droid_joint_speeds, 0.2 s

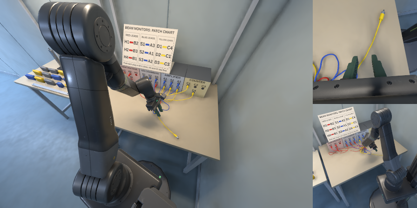R joints 68 37 106 -32 48 128, 76 -428 950, -40 -6 -91, -15 99 0, 30. Torso joints 494. Base. Head -57 50. Camera -128 -67 1531, 35 -54 -77, -84 -54 0

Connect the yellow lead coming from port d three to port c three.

[0.50, 0.01, 0.19, -0.03, -0.08, 0.38, 0.72, 0.000, 0.000, 0.000, 0.00, 0.00, 0.00]
